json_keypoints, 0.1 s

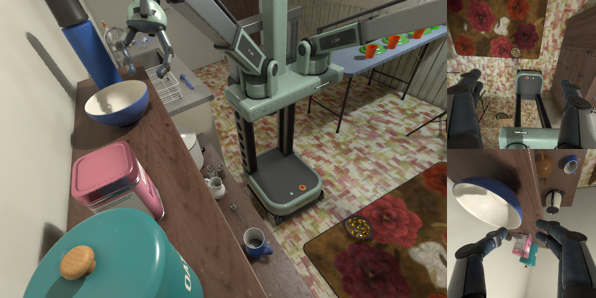R 390 -665 1514, 51 -42 -75, 29 90 -31, 46, tips 0 -32 145, 12 31 147, -12 31 147. L 682 170 1269, 0 0 -100, 0 -100 0, 126, tips 0 75 145, 12 -74 147, -12 -74 147. Camera 934 -685 1715, -69 20 -69, 43 89 -17
{"right": {"points": [328.6, -614.0, 1603.8, 380.3, -694.4, 1524.2, 399.5, -635.0, 1503.8], "thumb": [0.0, -32.0, 145.2], "index": [11.5, 30.7, 146.6], "middle": [-11.5, 30.7, 146.6]}, "left": {"points": [682.4, 169.6, 1388.6, 682.3, 96.6, 1268.6, 682.3, 242.7, 1268.7], "thumb": [0.0, 75.2, 145.4], "index": [11.5, -74.1, 146.5], "middle": [-11.5, -74.1, 146.5]}}

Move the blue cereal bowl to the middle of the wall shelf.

{"right": {"points": [332.8, -617.9, 1595.1, 383.8, -698.5, 1515.3, 402.6, -639.7, 1494.5], "thumb": [0.0, -32.3, 145.4], "index": [11.5, 31.1, 146.8], "middle": [-11.5, 31.1, 146.8]}, "left": {"points": [682.4, 169.7, 1388.6, 682.4, 96.6, 1268.6, 682.4, 242.7, 1268.6]}}
